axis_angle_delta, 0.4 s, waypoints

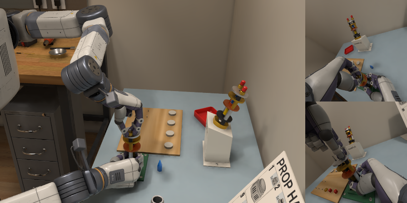R 539 -107 864, 5 93 -36, 99 -1 12, 7, tips 22 31 124, 17 63 125, 6 43 72, -10 40 64, -21 39 58. L 538 -120 964, 3 1 -100, -74 -67 -3, 6, tips 15 -36 125, 23 -58 125, 6 -56 125, -11 -43 56, -22 -42 51. Base. Camera 677 -840 1475, -9 86 -50, 99 11 1

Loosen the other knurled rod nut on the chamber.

right position: 0.0 0.1 -1.3; rotation: -0.66 0.73 0.16 1.4; gripper: 0.8; thumb: -0.7 -0.1 0.0; index: -0.2 0.0 0.0; middle: 0.0 0.0 0.0; ring: 0.0 0.0 0.0; little: 0.0 0.0 -0.1
left position: 0.2 0.0 0.0; rotation: 0.01 0.09 -1.00 12.9; gripper: 1.6; thumb: -0.1 0.4 0.0; index: 0.0 -0.5 0.0; middle: 0.0 -0.6 0.0; ring: 0.0 0.0 0.0; little: 0.1 0.1 0.1
base: 0.0 0.0 0.0
